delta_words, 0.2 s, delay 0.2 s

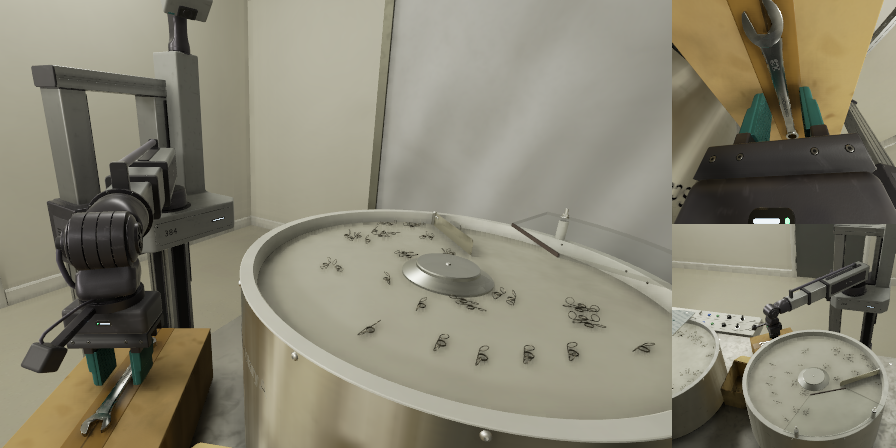R -268 337 390, 0 100 0, -100 0 -9, 37. Camera 463, 2 29 96, 100 -5 0

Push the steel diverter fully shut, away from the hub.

R up 45
